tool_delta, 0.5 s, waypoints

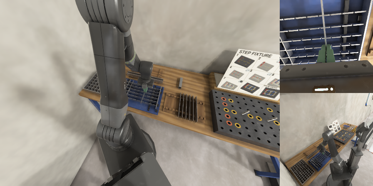R 42 591 449, 1 100 0, 95 -1 -31, 2. Base. Head -32 54. Camera 659, 0 81 58, 100 0 0

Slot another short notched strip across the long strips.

R501405498501500500498 B500500500
